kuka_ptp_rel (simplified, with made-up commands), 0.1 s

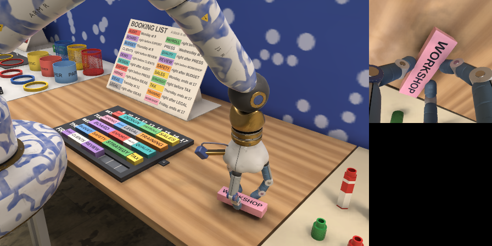R joints 55 52 19 95 -19 31 -36, 465 -318 39, 12 2 -99, 98 16 12, 33, tips 0 -30 148, 18 11 147, -18 11 147. Torso joints 566. Base. Camera -74 -643 514, 65 61 -44, 69 -73 1

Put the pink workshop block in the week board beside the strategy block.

PTP_REL {A1 -0.23, A2 -2.60, A3 0.21, A4 2.50, A5 0.58, A6 -0.12, A7 1.06}
GRIP(18.2)
